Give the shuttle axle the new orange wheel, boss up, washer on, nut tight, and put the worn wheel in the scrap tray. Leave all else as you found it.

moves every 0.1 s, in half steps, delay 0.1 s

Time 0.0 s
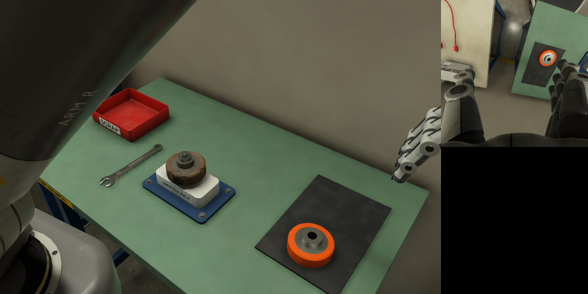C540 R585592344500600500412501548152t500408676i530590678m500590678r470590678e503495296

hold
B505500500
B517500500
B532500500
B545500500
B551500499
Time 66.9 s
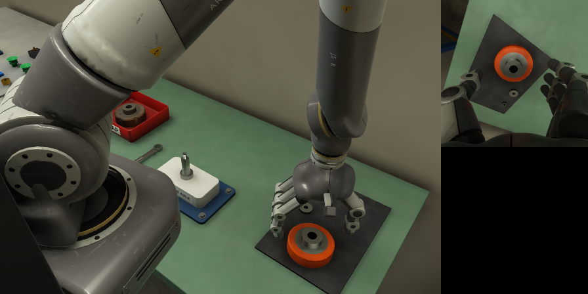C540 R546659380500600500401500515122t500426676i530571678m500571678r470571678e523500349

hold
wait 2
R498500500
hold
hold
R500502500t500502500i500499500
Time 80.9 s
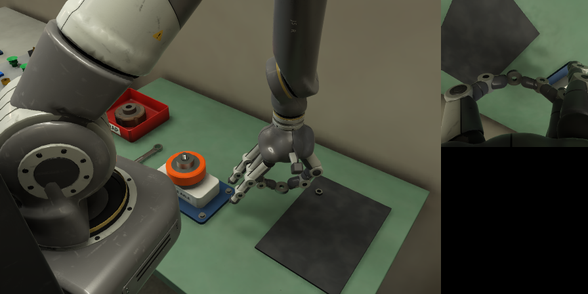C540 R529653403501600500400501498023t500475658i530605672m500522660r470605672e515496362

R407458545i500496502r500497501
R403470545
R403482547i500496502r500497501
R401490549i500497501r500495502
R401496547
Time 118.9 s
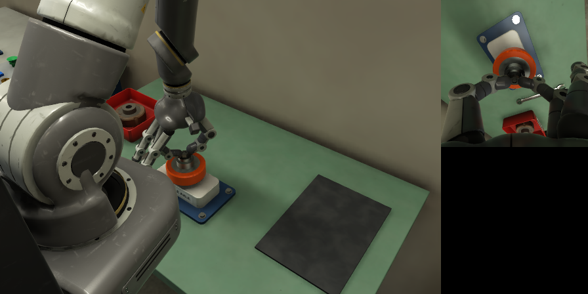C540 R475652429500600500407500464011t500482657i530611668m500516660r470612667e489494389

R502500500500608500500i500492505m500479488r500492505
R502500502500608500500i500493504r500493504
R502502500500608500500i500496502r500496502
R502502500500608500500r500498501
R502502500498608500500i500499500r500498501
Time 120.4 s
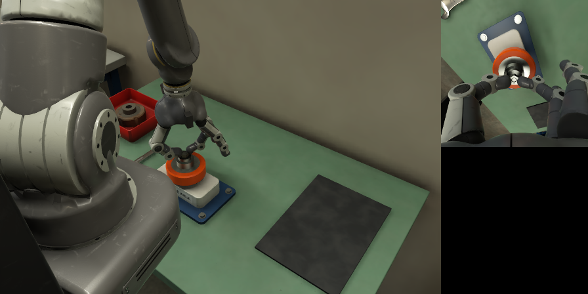C540 R475652429499600500591501541010t500482657i530594676m500515660r470595676e461491396

R502502498500608500500
R500500498498606500500
R500500498498606500500
R500502498500606498500
R500502500500606498500
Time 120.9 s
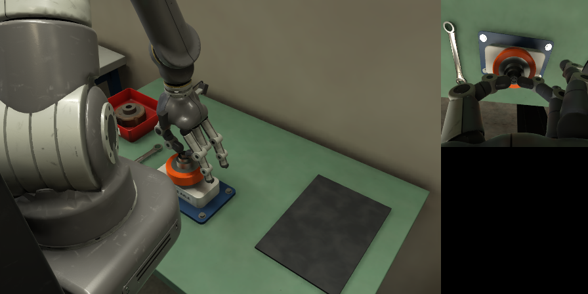C540 R475652429499600500576501434010t500482657i530594676m500515660r470595676e450493399

R500502500500606500500
R500502500500606500500
R500502500500606500500e452520509
R502502500498606500500
R502502500498604500500
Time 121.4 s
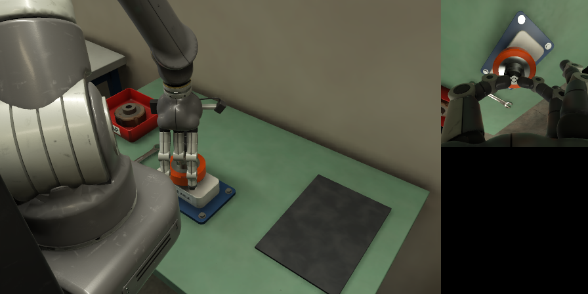C540 R475652429500600501483501402010t500482657i530594676m500515660r470595676e436497401

R502502500500606498500
R502502500500600498500
R502502500500560500500
R504502500500520500500
hold
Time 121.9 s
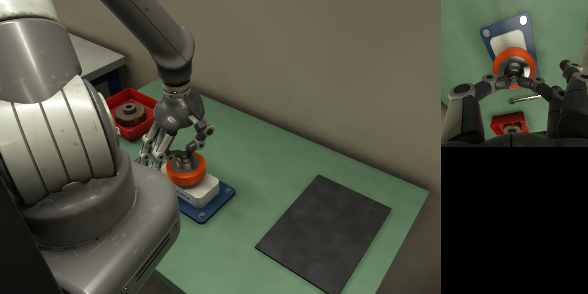C540 R475652429501600500413501450010t500482657i530594676m500515660r470595676e423504403

hold
hold
R500500500500500500500
hold
hold
hold
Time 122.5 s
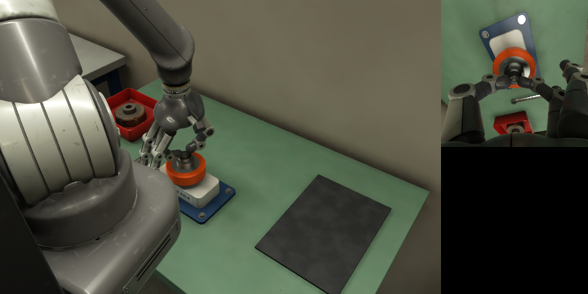C540 R475652429501600501412501452010t500482657i530594676m500515660r470595676e422504402

Rt500507496m500487493
Rt500501499m500498499
Rt500499500m500501500
Rt500497500m500503500
Rt500496500m500504500
Rt500495500i500506497m500506500r500506497
Rt500496501i500518491r500516491
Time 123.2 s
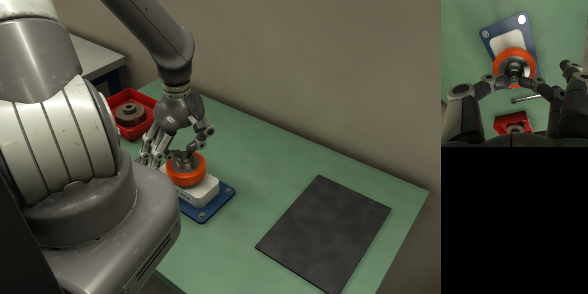C540 R475652429501600501412501452013t500481657i530594676m500517660r470595676e423504402

Ri500520489r500520489
Rt500499501i500516490m500501500r500520488
Ri500513490r500514490
R502496500i500510492r500509492
R502484500500498500500i500508494r500506495
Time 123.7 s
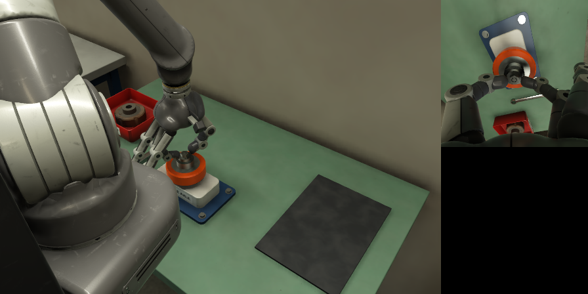C540 R475652429501600501412501452022t500476658i530615665m500522660r470617664e422504402

R500470502500494500500
R490460506500486500500r500502498
R482460511498466500500
R480476511498432500500i500502498
R480494513500406500500
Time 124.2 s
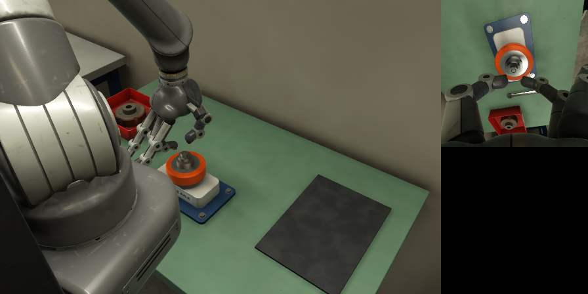C540 R473644430501600500420501440022t500476658i530623659m500522660r470622659e422498396

R478500517500398500500r500503497
R473498519500398500500r500503497
R469498519500398500500r500503497
R471498519500398500500r500503497
R471500521500398502500r500506494
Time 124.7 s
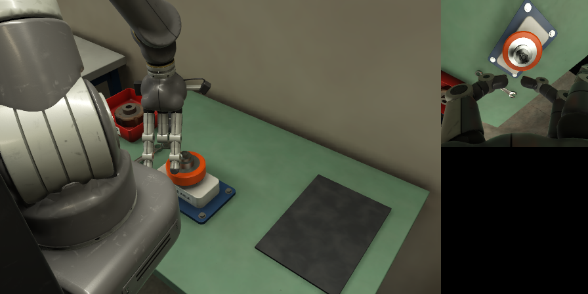C540 R467643434501600501493501400022t500476658i530623659m500522660r470619662e430492393

R469500521500398502500
R471500521500400500500r500507494
R469498519500400500500
R469498519500398500500r500503497
R470500517500398502500r500503497
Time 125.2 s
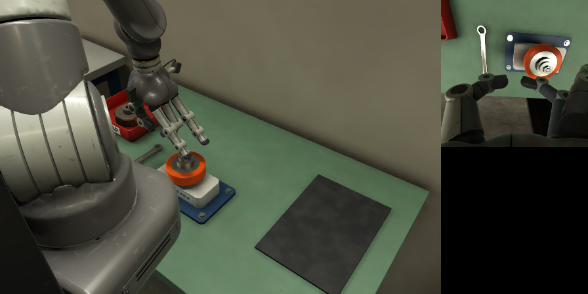C540 R459643439500600500579500439022t500476658i530623659m500522660r470621661e436490393

R471500519500400502500
R471500519500400500500r500505496
R470500517500400500500
R471500519500398502500r500503497
R471500519500398502500
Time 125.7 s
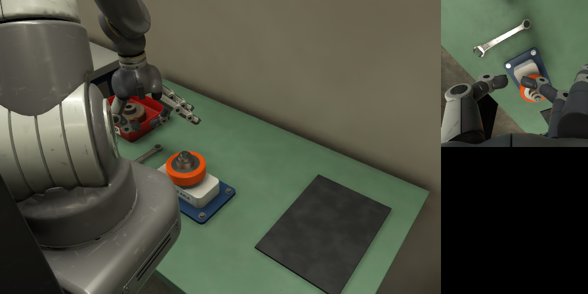C540 R451643444500600500595500532022t500476658i530623659m500522660r470623658e442490394

R471500519500398500500
R469500519500400500500
R469500519500400500500
R473502521500398500500
R477504519500398500500
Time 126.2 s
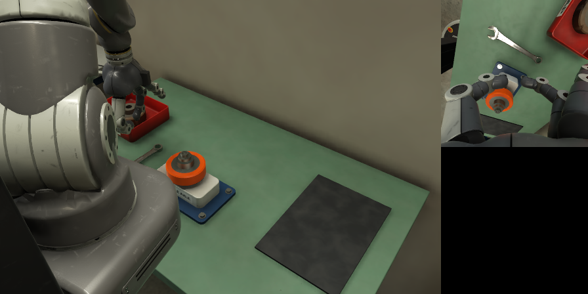C540 R441643450500600500516500599022t500476658i530623659m500522660r470625657e448492397

R478506515500400500500
R478512513500406500500
R474526515500422502500
R476552513500446502500
R486582510500474500500
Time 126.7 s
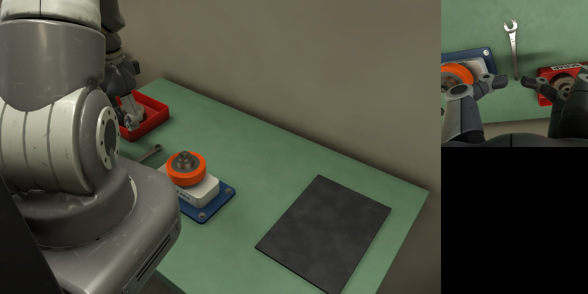C540 R434647454500600500432501573022t500476658i530623659m500522660r470625657e454496402

R494600504
R496596500
R498578500
R500552500
R502528500
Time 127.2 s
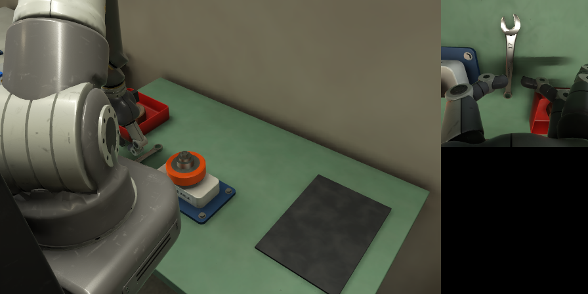C540 R432670456500600499424501565022t500476658i530623659m500522660r470625657e450513416

R502510500
hold
hold
hold
R506504494
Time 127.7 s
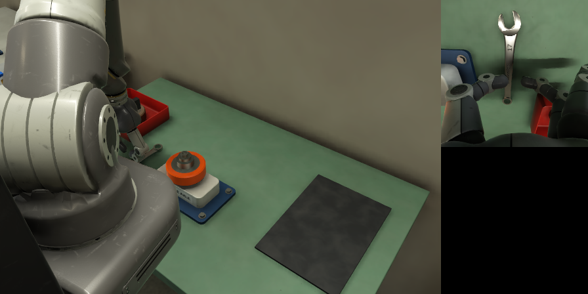C540 R432674456500600500424501565022t500476658i530623659m500522660r470625657e449516417

R512510490500502500500i500502498m500499500
R514520488t500502499i500501499m500496498r500497502
R512530488500502500500t500501500i500502498m500499500r500500501
R506528492t500502499i500502498m500497499r500499501
R502522496t500501500i500504496m500501501r500502499
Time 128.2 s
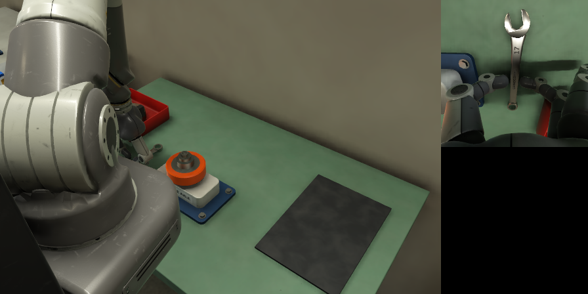C540 R435679453500600499425501566019t500477658i530622660m500520659r470623658e450518419

R500516498
R500512500
R500508502
hold
R500500500
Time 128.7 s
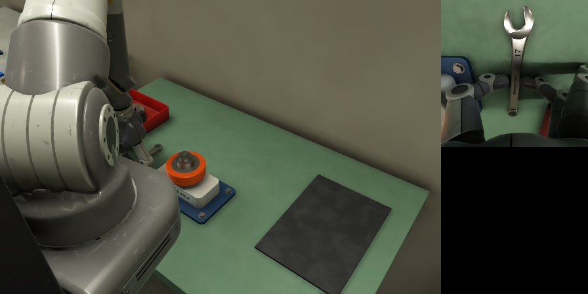C540 R435683453500600499425501566019t500478658i530622660m500520660r470625657e449522421

Rt500504500i500503497m500496500
Rt500505500m500495500
Rm500500501
Rt500504500m500502500
Rt500500499i500503497m500496498r500499501
R500500500t500500499i500500499m500494498r500496503
Rt500500499i500499501m500493498r500495504
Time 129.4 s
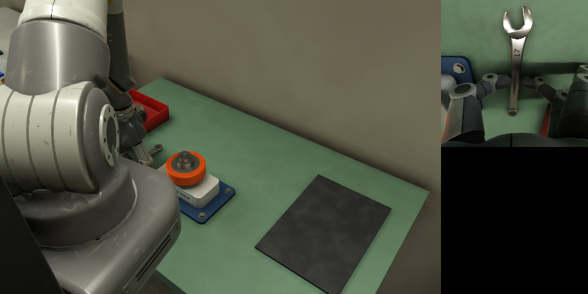C540 R435682453500600500425501566013t500482658i530621660m500519660r470625657e449521421

Rt500502499i500499501r500495504
R500500498i500499501r500493505
Rr500493505
Rr500494504
Rt500503499
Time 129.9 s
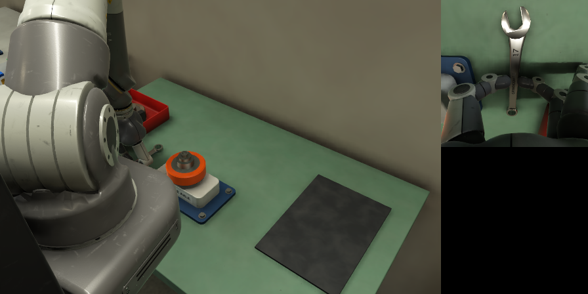C540 R435682453500600500425500566010t500481657i530619662m500515659r470616664e449521420

Rr500496503
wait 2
R502500500
R502498498
R500494498
R500490500
R500484500
R500478500
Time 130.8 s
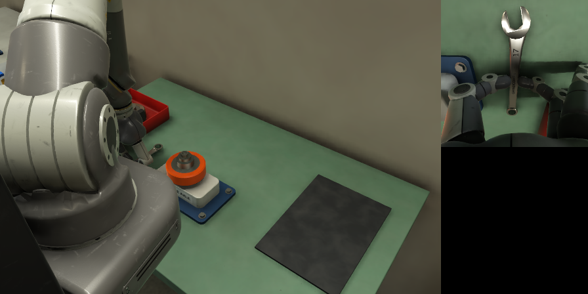C540 R435681453500600500425500566010t500482658i530618663m500515660r470613666e449520420

R500476500
R500474500
R502474500
R502484502
hold
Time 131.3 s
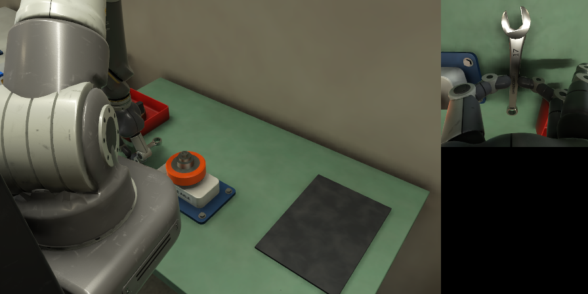C540 R435675453500600500425500566010t500482658i530618663m500515660r470613666e450515417

R500498500
R500498500
R500496500
R500488500
R500472498
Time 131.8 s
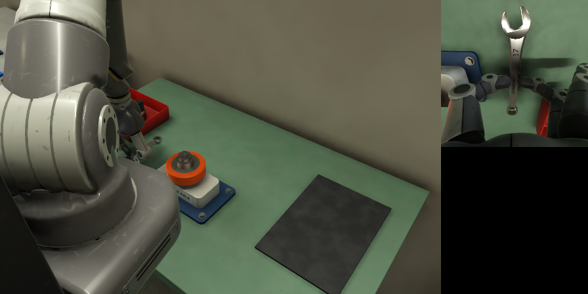C540 R435674453500600500425501566010t500482658i530618663m500515660r470613666e450515417

R500446498
R502424498
R500404500
R502398500498498500500
R510420504498490500500
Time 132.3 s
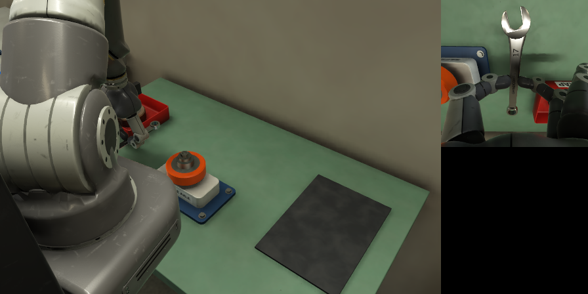C540 R435658453500600500425500566010t500482658i530618663m500515660r470613666e454503408

R522452507498478500500
R530478511498470500500
R532490511498466500500
R534496509498466500500
R536498509500466498500
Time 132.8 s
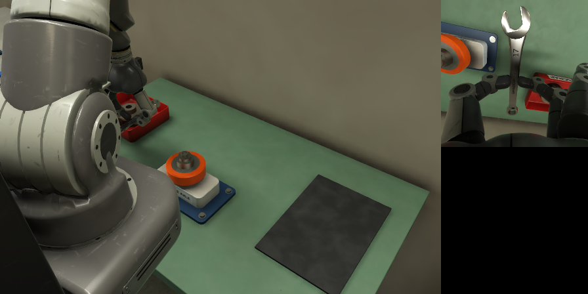C540 R440645455501600499414501552010t500482658i530618663m500515660r470613666e462496401

R536502511500464498500
R536502511500464500500
R534502511500466500500
R536500509500466500500
R536500509500466500500
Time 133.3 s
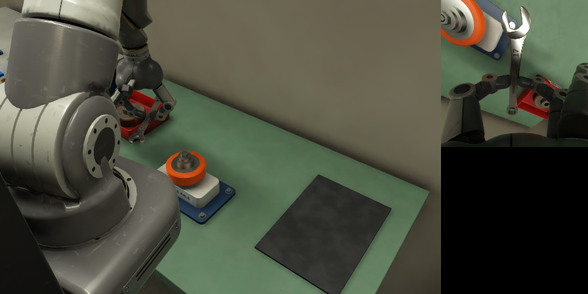C540 R451645458501600499401502516010t500482658i530618663m500515660r470613666e470498402

R536500509500466498500
R534498509500466498500
R530500509500466500500
R528508505502474500500
R524518497502484500500
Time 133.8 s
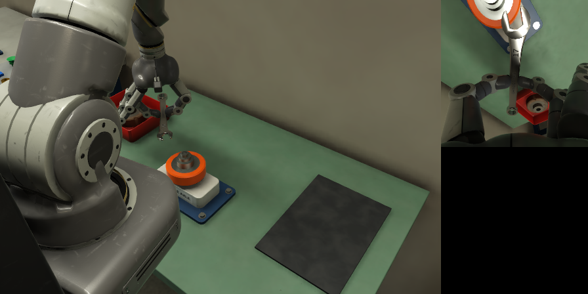C540 R460645461502600500401502483010t500482658i530618663m500515660r470613666e478500401

R518524487
R511526482500498500500
R507518482
R508508484
hold
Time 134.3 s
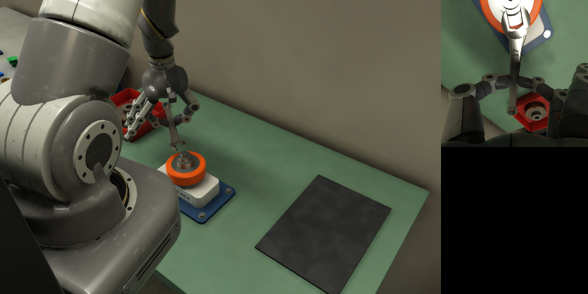C540 R464651458502600500403502475010t500482658i530618663m500515660r470613666e481502402

hold
hold
R500500498
R502500494
R504502492
R506502494
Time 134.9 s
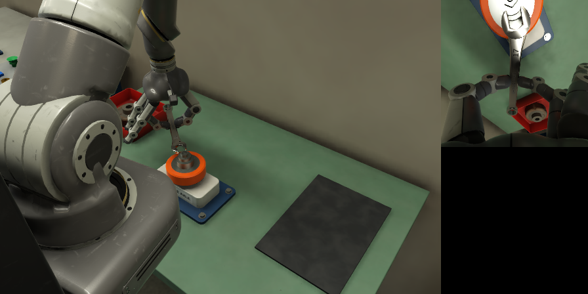C540 R465652456502600501403502476010t500482658i530618663m500515660r470613666e481502402

R504500494
R504498496
R504500496
R504500494
R506500490
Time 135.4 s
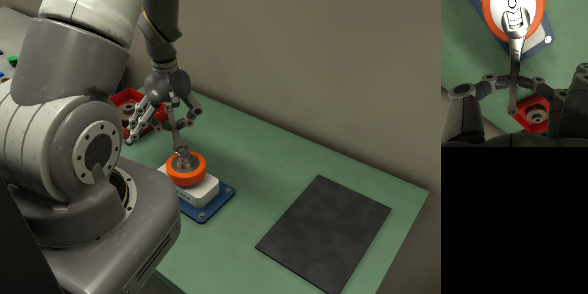C540 R466652455502600501403502476010t500482658i530618663m500515660r470613666e482502401

R506498490
R506498490
R506500492
R506500492
hold
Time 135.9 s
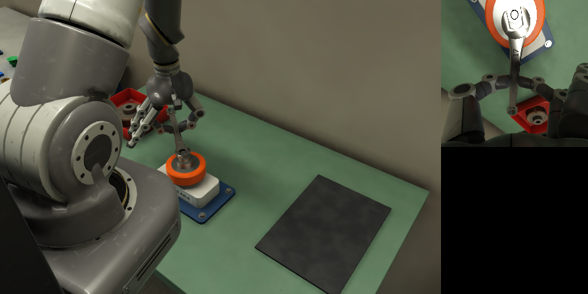C540 R468652452502600501403502476010t500482658i530618663m500515660r470613666e483501400

hold
hold
R506500500500506500500
R514498502500514500500
R520498503500520500500
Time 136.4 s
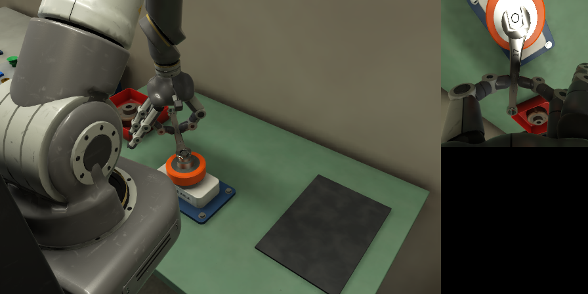C540 R469652452502600501403502478010t500482658i530618663m500515660r470613666e483500400

R524500503500526500500
R528500501500530500500
R532500501500532500500
R532498497500532500500
R532498495500532500500
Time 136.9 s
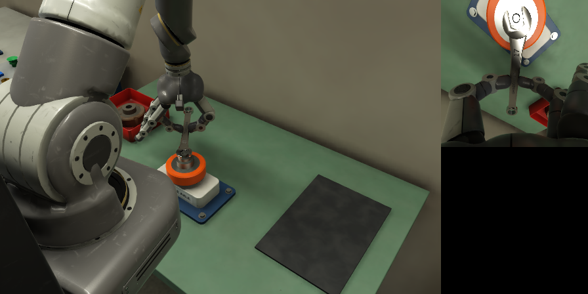C540 R474652453502600500400502499010t500482658i530618663m500516660r470613666e484501399

R532498493498534500500m500494498
R532498491498534500500
R532498489500534498500m500493497
R532500487500532498500
R530500485500532500500i500501499m500494497r500503498
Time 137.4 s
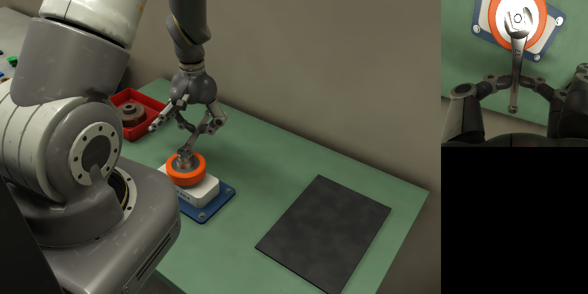C540 R483652451502600499406502534010t500484657i530618663m500517662r470613666e485500398

R532500483500534500500t500499501i500504496m500497498r500508494
R531500481500534500500t500498501i500505496m500498498r500511491
R529500477500534500500r500509492
R527500475500534500500i500503497m500493497
R529500473500534500500i500505496m500490496
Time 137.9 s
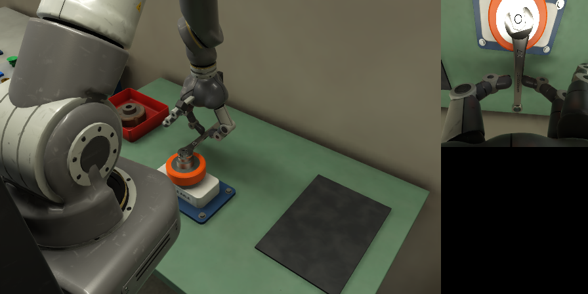C540 R490652448502600499421502562018t500483657i530620662m500524663r470622659e486499397

R527500469500534500500i500505496m500487494
R525502469498534500500i500503497m500485493r500500501
R523502465498534500500i500504496m500483492r500500501
R521500465498534500500i500502498m500482491
R519500461498534500500m500480490r500499500
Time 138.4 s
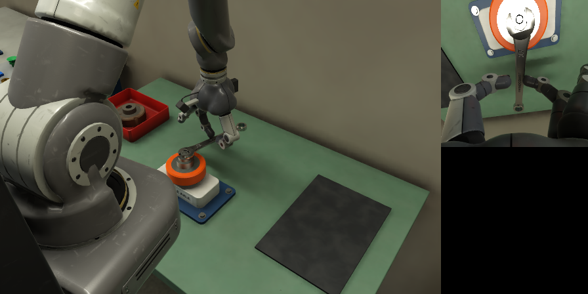C540 R495652442501600498442502582020t500482657i530622659m500525664r470625656e486497394

R517502459498534500500m500478489
R515502460498534500500m500477488r500501499
R511502458498534500500m500475487r500503497
R509502458498532500500m500475486r500503497
R507502458498530500500m500474485r500504496
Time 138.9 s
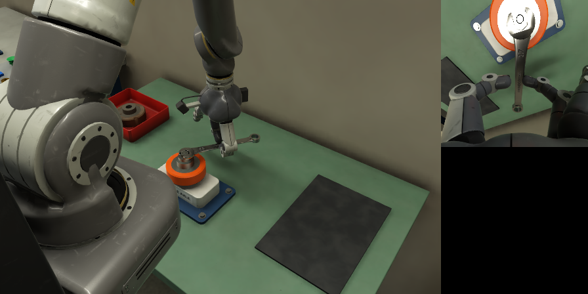C540 R498652435500600499473501596019t500482657i530625657m500524663r470621660e486495392

R505502460498526500500m500472484r500503497
R503502464498520500500m500471483r500503497
R501502470498512500500m500470482
Rm500470481r500503497
Rm500470481r500503497
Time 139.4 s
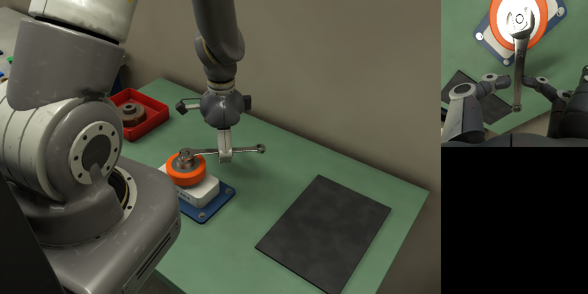C540 R499652430500600499492501600018t500482658i530625657m500523663r470619662e484493391

Rm500469480r500503497
Rm500469479r500503497
Rm500469479
R499500476m500469478
hold
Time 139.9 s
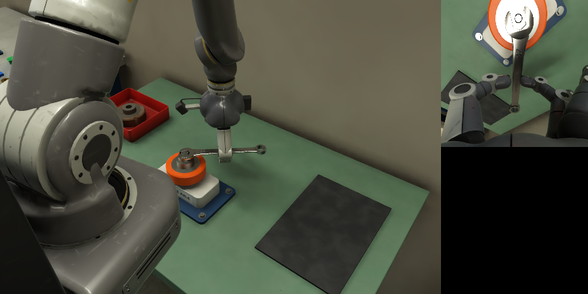C540 R499652431501600499493501600014t500482658i530625657m500520662r470616664e484494391

Rm500469477
hold
R499500480m500469476
R500500484500500502500
R500498484m500470476
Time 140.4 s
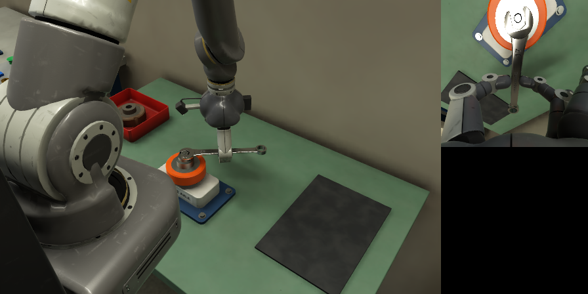C540 R499652431501600499494501600012t500482658i530625657m500518661r470616665e484494391

R500498484502500502500
R500498486
R500498486502498500500
Rt500501500
Rm500474478
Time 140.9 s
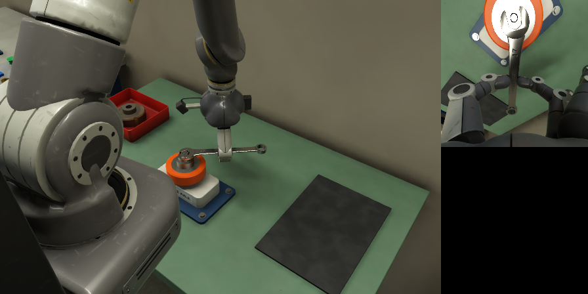C540 R499652432500600501494499600010t500480658i530625657m500514660r470616665e485494391

R500498484500500502500t500502500m500475478
hold
Rt500503500m500476479
hold
hold
R500498488t500503499m500477480
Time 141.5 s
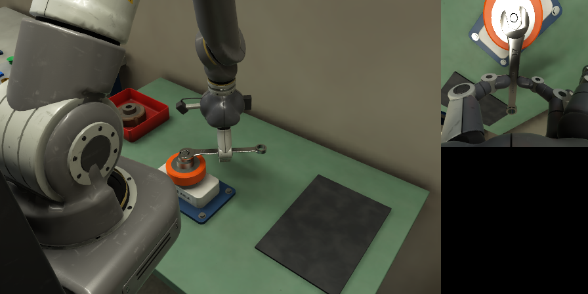C540 R499652432500600502494498600010t500481658i530625657m500514659r470616665e485494391

R498498492t500504499
R498498494
R500498496t500504498m500485490r500509492
Rt500506497i500496504m500494498r500507494
Rt500508496i500493506m500502506r500502498
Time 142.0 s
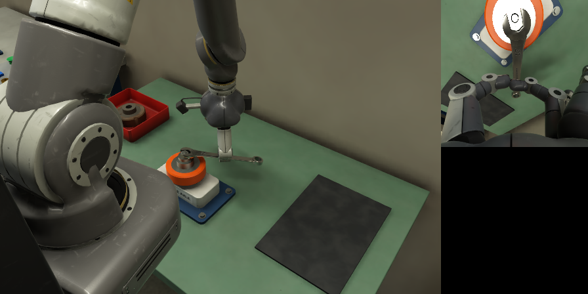C540 R499652431500600501494499600000t500481659i530625657m500501650r470617663e485494391

Rt500504499i500500499m500507509r500506494
Rt500505500i500503497m500503506
R498500500t500505500m500502505
Rt500505500
Rt500501499m500499500
